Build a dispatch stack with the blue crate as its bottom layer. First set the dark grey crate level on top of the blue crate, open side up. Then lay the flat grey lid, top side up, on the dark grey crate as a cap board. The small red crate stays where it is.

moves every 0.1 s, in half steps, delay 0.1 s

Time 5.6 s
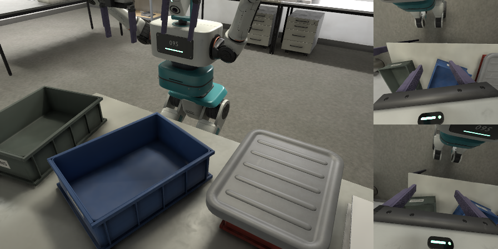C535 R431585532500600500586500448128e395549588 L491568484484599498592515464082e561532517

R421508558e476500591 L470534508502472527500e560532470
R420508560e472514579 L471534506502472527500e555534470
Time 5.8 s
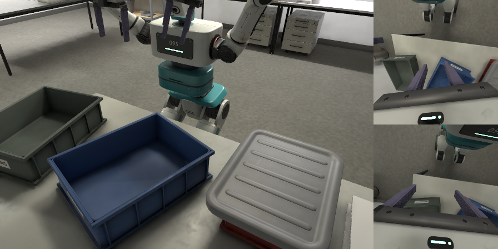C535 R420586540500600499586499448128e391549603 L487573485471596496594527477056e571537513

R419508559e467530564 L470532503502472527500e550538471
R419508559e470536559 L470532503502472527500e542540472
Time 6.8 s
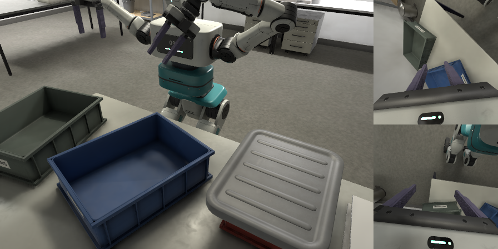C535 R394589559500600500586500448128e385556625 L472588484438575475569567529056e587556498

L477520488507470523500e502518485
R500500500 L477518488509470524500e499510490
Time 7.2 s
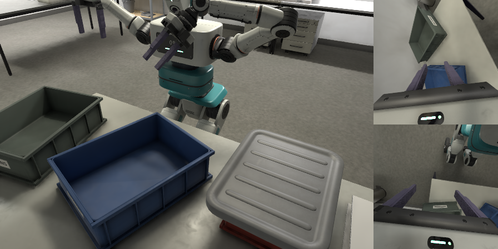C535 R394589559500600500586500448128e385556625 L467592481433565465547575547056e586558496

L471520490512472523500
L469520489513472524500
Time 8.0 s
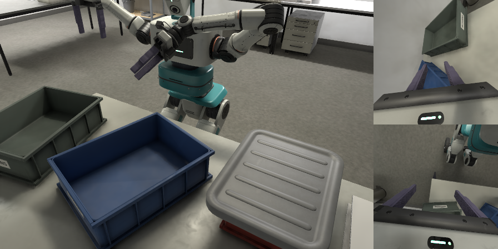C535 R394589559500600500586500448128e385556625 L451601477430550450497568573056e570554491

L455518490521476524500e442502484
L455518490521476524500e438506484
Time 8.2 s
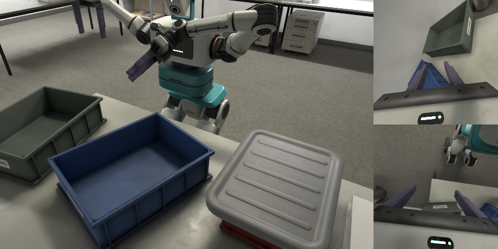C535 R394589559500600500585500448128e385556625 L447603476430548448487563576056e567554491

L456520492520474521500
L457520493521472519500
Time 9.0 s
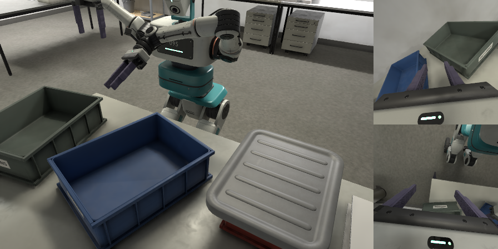C535 R394589559500600500586500448128e385556625 L428612474443551435441530575056e535558488

L461522503522468506500e426508523
L461522503521468503500
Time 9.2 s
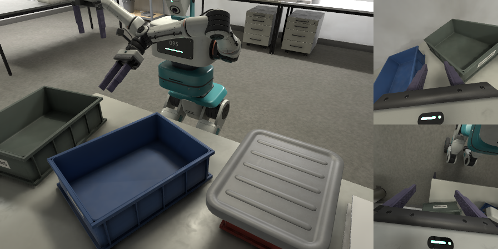C535 R394589559500600500586500448128e385556625 L423615474452556433429521568056e523559491

L463524504521470503500
L463522504520470505500
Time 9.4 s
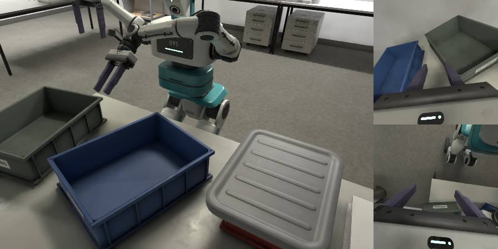C535 R394589559500600500586500448128e385556625 L419617474460562432421514560056e515561494

L463522504520468505500
L462522505522468506500
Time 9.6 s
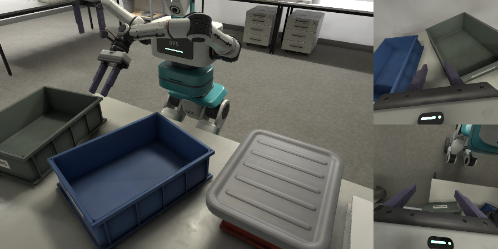C535 R394589559500600500586500448128e385556625 L415620474467566433414509551056e508564497

L464520506520472505500
L469518505517476503500
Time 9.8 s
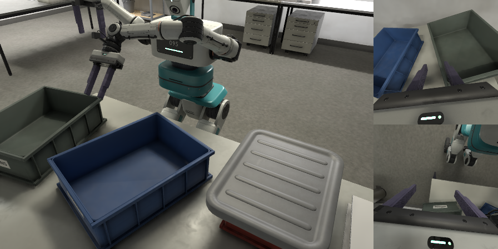C535 R394589559500600500586500448128e385556625 L412622475472570435410504543056e504566498

L479512504512484503500
hold
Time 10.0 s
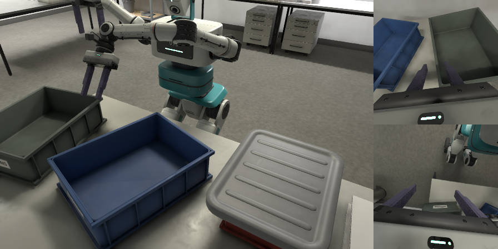C535 R394589559500600500586500448128e385556625 L408624476478575437406501535056e497570503

L498500499499498502500
hold
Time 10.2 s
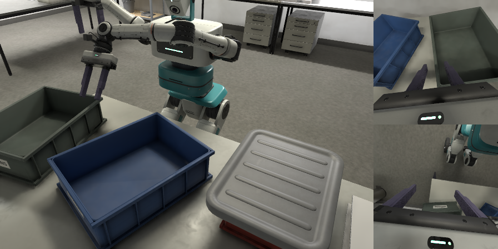C535 R394589559500600500586500448128e385556625 L408624476478575437406500534056e497570503

hold
L500506493
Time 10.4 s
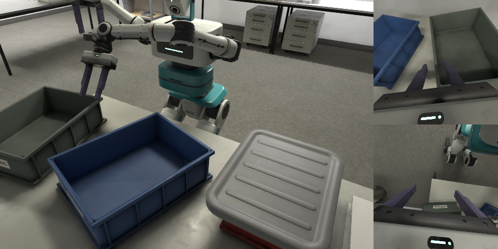C535 R394589559500600500586500448128e385556625 L408624476478574437406500534056e497570503

L496516484
L490530471
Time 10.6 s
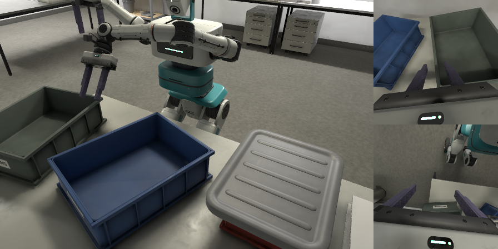C535 R394589559500600500586500448128e385556625 L408625474478574437406500534056e497571503

L484540460
L482550452
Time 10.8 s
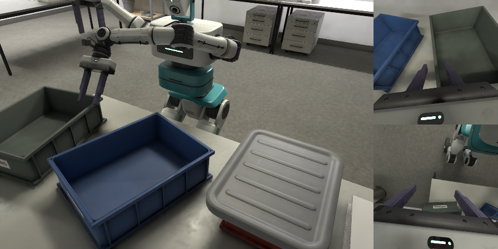C535 R394589559500600500586500448128e385556625 L406630470478574437406500534056e495575502

L481554447
L481552447
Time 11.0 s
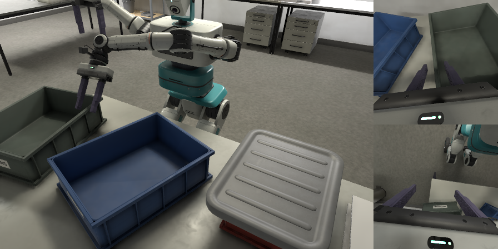C535 R394589559500600500586500448128e385556625 L404636464478574437406500534056e494579502

L482548452
L485538463
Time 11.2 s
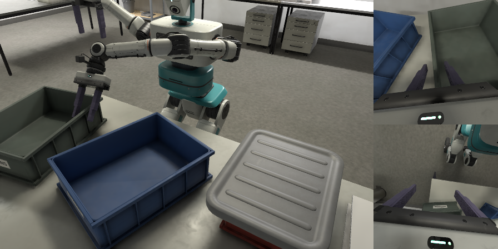C535 R394589559500600500586500448128e385556625 L402640460478574437406501533056e493582502

L489526472
L493514484
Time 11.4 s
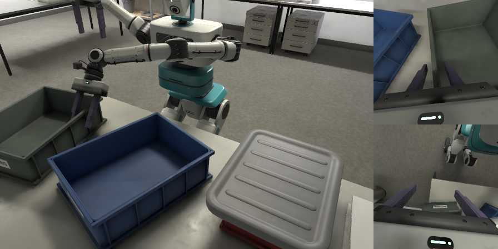C535 R394589559500600500586500448128e385556625 L401644456478574437406500533056e491586502

L499506495
hold
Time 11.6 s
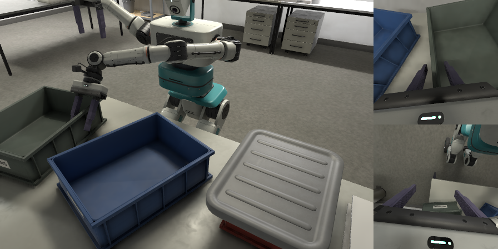C535 R394589559500600500586500448128e385556625 L400645455478574437406500534056e490588503

hold
L500500500500500500460
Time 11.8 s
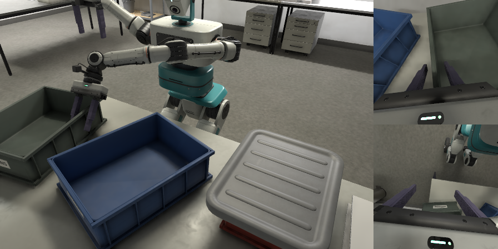C535 R394589559500600500586500448128e385556625 L401645455478574437406500534056e490588503

L500500500500500500460
L500500500500500500460
L500500500500500500460
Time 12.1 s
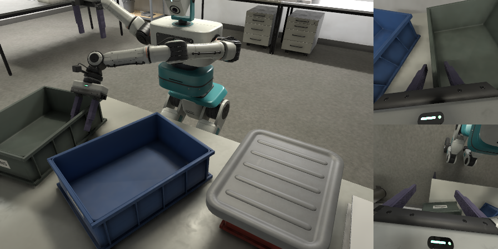C535 R394589559500600500586500448128e385556625 L401645455478574437406500534039e490588503

L500500500500500500472
hold
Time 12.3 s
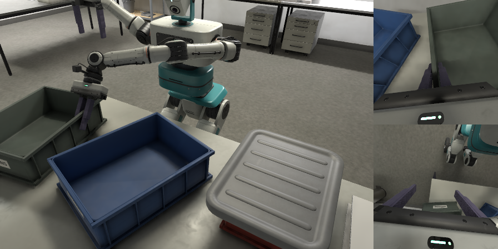C535 R394589559500600500586500448128e385556625 L401645455478574437406500534016e490588503

hold
hold
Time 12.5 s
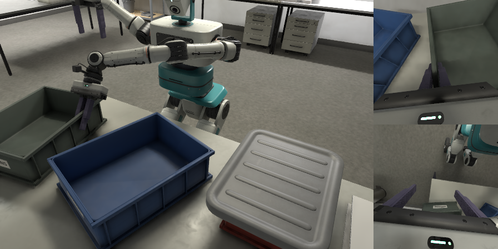C535 R394589559500600500586500448128e385556625 L401645455478574437406500534012e490588503

hold
hold
L497486501500500504500
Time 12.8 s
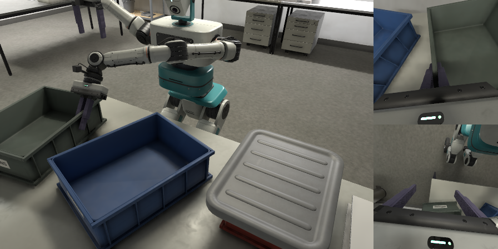C535 R394589559500600500586500448128e385556625 L401645455477574437406500534012e490588503

L496470500500500512500
L491444499499502521500
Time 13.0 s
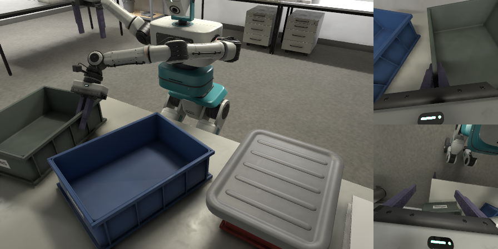C535 R394589559500600500586500448128e385556625 L400643455476574437406499534012e491586502

L488424500500502528500
L491406499499500525500
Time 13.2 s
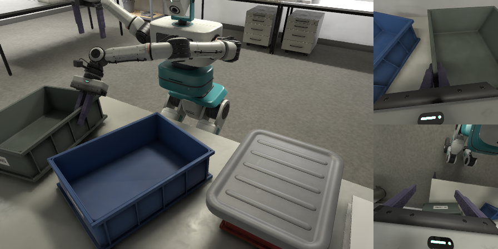C535 R394589559500600500586500448128e385556625 L400636455471572437406493534014e494582500

L491394499499500521500
L495400497
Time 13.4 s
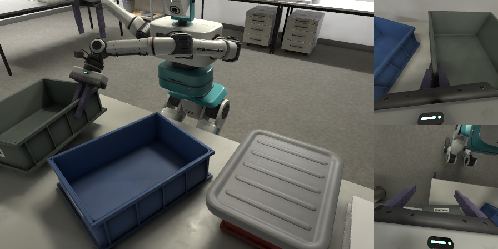C535 R394589559500600500586500448128e385556625 L399625455468571437407488535014e496578500

L497416498
L496438500
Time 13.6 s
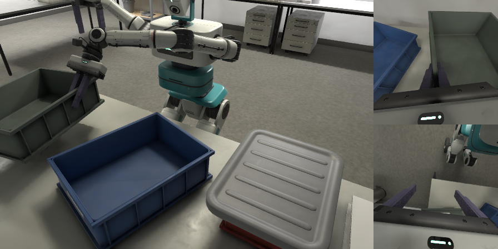C535 R394589559500600500586500448128e385556625 L399617455468571437407488534013e496575501

L496454500
L496474500
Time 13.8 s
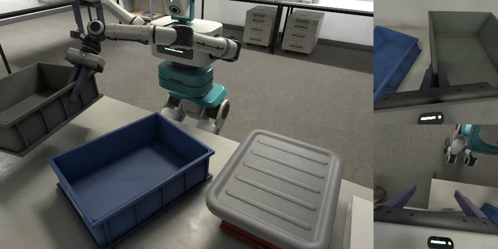C535 R394589559500600500586500448128e385556625 L399613455467570437407488534013e496573503

L497486498
hold
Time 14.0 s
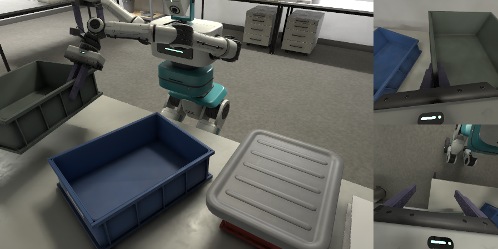C535 R394589559500600500586500448128e385556625 L399612455467570437407488534013e495573503

hold
L498492499498500511500
L498492499
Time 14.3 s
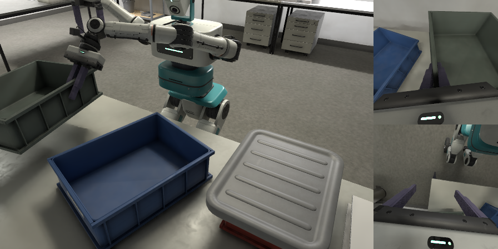C535 R394589559500600500586500448128e385556625 L399612455467570437407488534013e496573503

L507486492501500514500
L519480483502500515500
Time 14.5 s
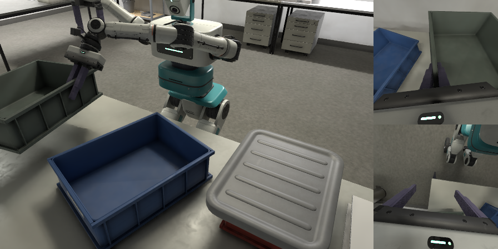C535 R394589559500600500586500448128e385556625 L399612454467569436407487535013e496573502

L541474466502502513500
L558476453500506507500
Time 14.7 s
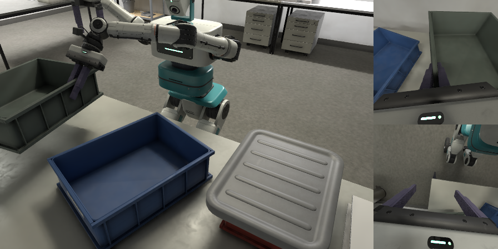C535 R394589559500600500586500448128e385556625 L402610452464569437408483535013e503570497

L571476442500510507500
L578476439499510509500e594486447
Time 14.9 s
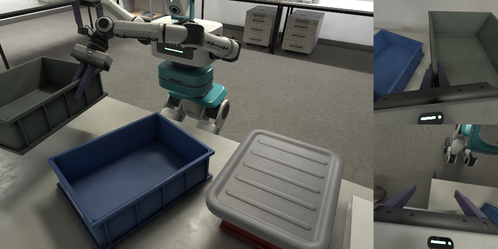C535 R394589559500600500586500448128e385556625 L407608448462569438409484538013e508570494

L579474438499510509500e594490456
L578476439500510507500e589500460
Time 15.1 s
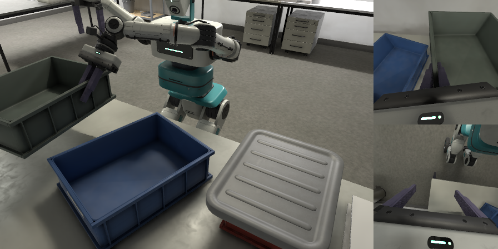C535 R394589559500600500585500448128e385557625 L418606439458569441411484544014e523568486

L578478439502510508500
L581482439502510508500
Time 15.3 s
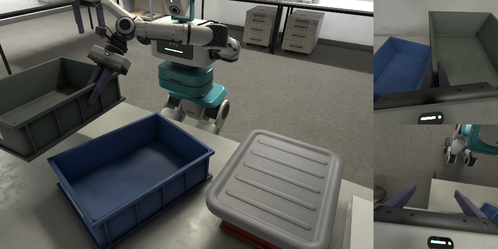C535 R394589559500600500586500448128e385556625 L424604434456569442413484547014e528568484

L581484439500510507500
L579488438500508507500
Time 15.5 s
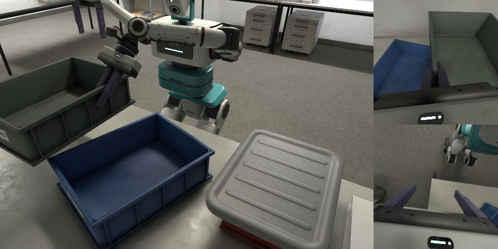C535 R394589559500600500586500448128e385556625 L436603425453569446416484553014e542571479

L579492438502508508500
L582494437502510508500
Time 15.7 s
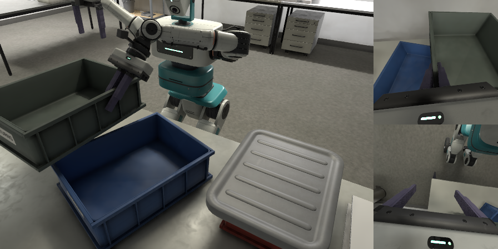C535 R394589559500600500586500448128e385556625 L442602420451569447418484555014e545572478

L581494439501510510500
L579496438501508510500
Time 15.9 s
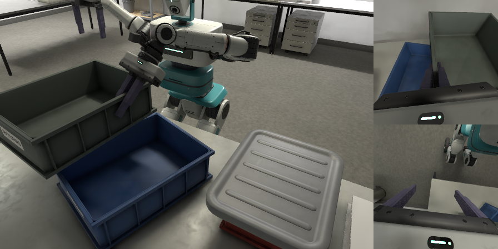C535 R394589559500600500586500448128e385556625 L454603411447569451422484561014e556577477

L581496439500508507500
L581496439501508505500
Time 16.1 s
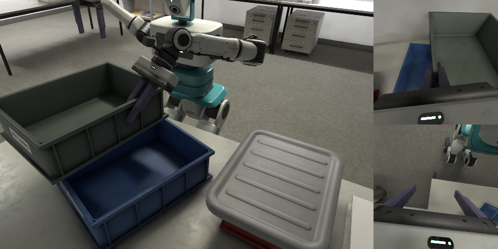C535 R394589559500600500586500448128e385556625 L462603404445569453425483564014e560580476

L581496439502508508500
L578496439502508508500
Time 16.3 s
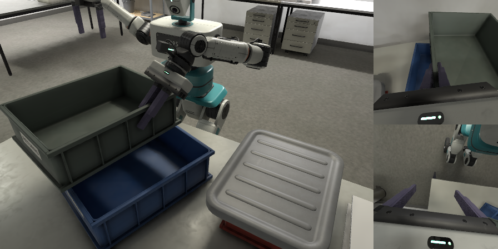C535 R394589559500600500586500448128e385556625 L469603399444569455427484567014e562581476

L573496444503508507500
L564496452503506507500
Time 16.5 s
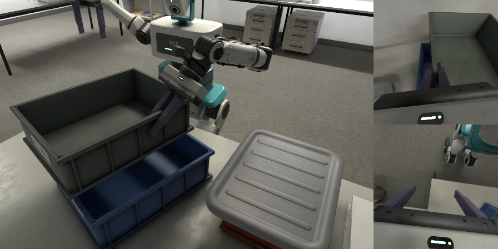C535 R394589559500600500586500448128e385556625 L480604391440569459432484571014e562583475

L545494464502504508500
L530494476
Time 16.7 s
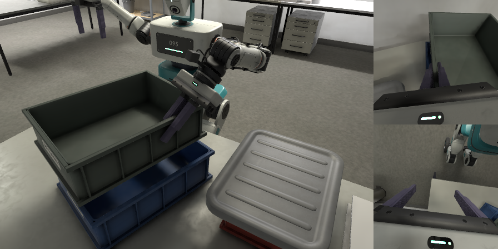C535 R394589559500600500586500448128e385556625 L486604387439569461434483573014e561583475

L512494491
L502494501503500507500
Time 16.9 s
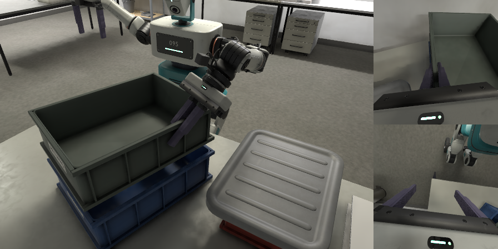C535 R394589559500600500586500448128e385556625 L490604383439569460434484573014e559583475

hold
L497492505504500509500
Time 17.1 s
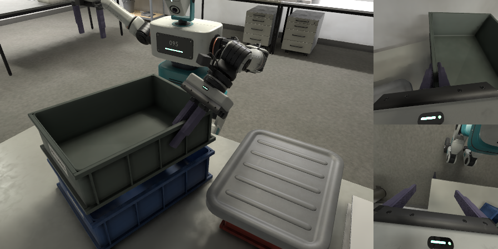C535 R394589559500600500586500448128e385556625 L490604383439569460434484574014e559583475

L498494503506498510500
hold
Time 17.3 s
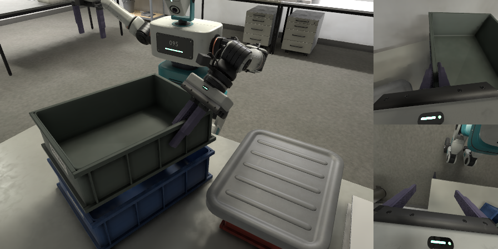C535 R394589559500600500586500448128e385556625 L490604383439569461434484574014e559583475

L498494503
hold
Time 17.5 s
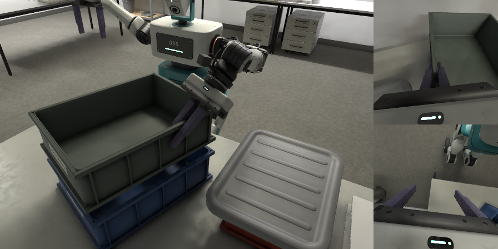C535 R394589559500600500586500448128e385556625 L490604383438569461435483574014e558583475

hold
L500492504504500509500
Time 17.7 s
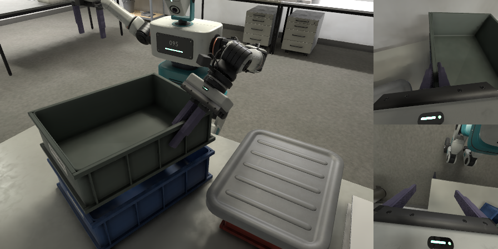C535 R394589559500600500586500448128e385556625 L490604383439569461434483573014e558583475

hold
L500502504
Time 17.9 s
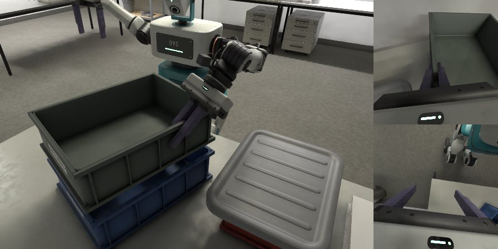C535 R394589559500600500586500448128e385556625 L490604383439569461434483573014e558583475

L500518504
L502532504504500505500
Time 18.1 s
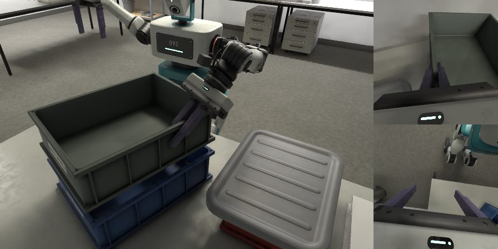C535 R394589559500600500586500448128e385556625 L490605383438568461434482573014e560585475

L502540504502502504500
L500534504499502502500
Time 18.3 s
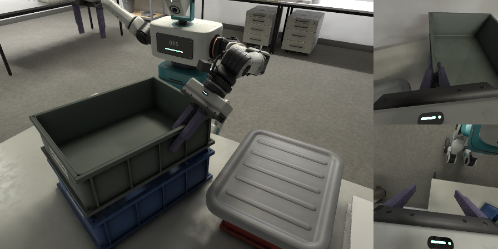C535 R394589559500600500586500448128e385556625 L490608383439569461434483573014e561586475

L503518502496500500500
L504508500495500497500e514494504
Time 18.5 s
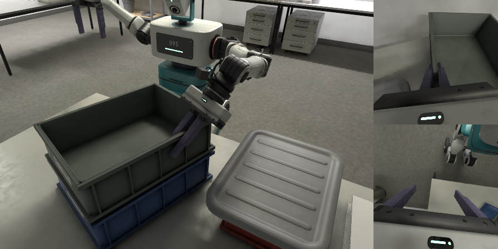C535 R394589559500600500586500448128e385556625 L490613383440569460434485574014e563588475

L505508499492500493500e511490502
L503504499494500494500e506496501
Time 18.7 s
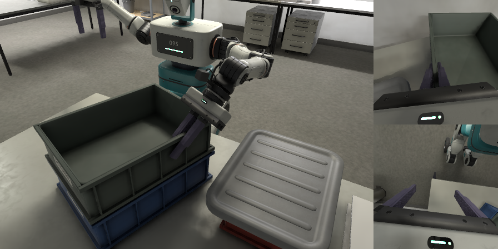C535 R394589559500600500586500448128e385556625 L490614383441569458434489574013e565587475

L502504501498500496500
hold
